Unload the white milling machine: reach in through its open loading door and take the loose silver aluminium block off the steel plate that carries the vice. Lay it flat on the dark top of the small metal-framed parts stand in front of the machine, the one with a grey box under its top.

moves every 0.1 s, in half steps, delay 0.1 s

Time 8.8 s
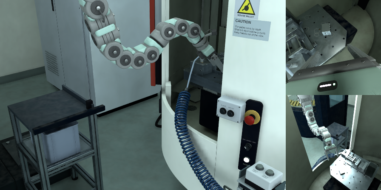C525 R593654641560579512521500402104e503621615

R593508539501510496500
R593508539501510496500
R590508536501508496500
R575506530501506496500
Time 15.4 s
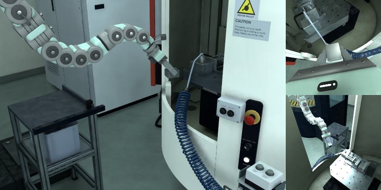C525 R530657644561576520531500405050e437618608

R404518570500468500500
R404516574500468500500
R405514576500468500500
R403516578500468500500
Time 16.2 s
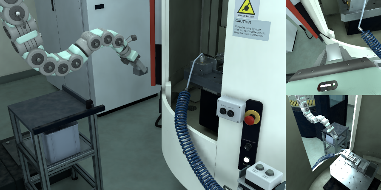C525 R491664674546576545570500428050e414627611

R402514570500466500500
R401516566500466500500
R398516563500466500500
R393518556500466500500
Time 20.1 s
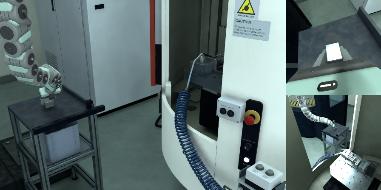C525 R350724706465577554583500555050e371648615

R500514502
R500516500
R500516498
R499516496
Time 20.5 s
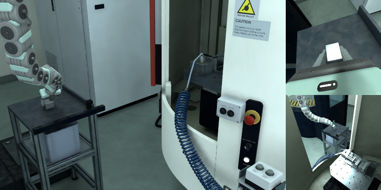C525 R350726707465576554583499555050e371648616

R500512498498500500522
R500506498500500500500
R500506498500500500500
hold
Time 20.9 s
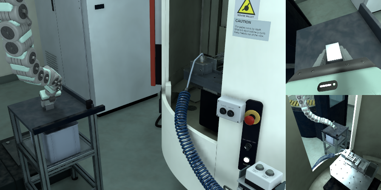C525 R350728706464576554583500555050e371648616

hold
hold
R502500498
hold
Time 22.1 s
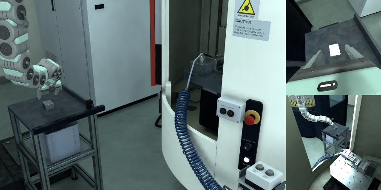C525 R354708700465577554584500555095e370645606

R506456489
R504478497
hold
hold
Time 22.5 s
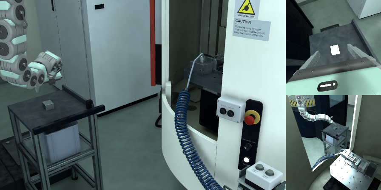C525 R356698697465577554583500555110e370643603

R500498500
hold
hold
hold
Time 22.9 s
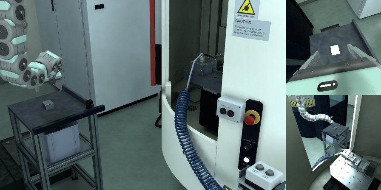C525 R356697697464576554583500555110e371642604

hold
hold
hold
hold
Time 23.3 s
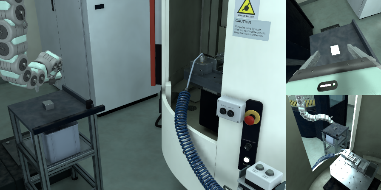C525 R356697697464576554583500555110e371643604

hold
hold
hold
hold
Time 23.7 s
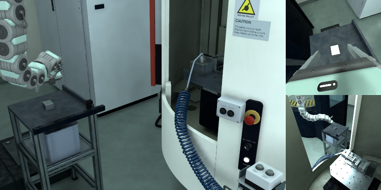C525 R356697697464576554583500555110e371643604

done
